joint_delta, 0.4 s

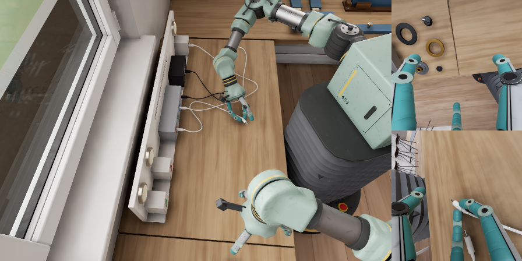R joints 89 66 -120 107 -56 55 -109, 373 -221 736, -15 74 -66, 12 -64 -75, 50, tips 0 -73 147, 15 5 149, -7 6 148. L joints 116 34 -102 76 -112 121 -91, 561 242 991, 0 0 -100, 0 -100 0, 142, tips 0 82 147, 71 -41 147, -71 -41 147. Torso joints 225. Base. Camera 716 338 1690, -11 -50 -86, -96 29 -4

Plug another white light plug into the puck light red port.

R518508503511492515514485t500500500i492499497m508500497 B500500500
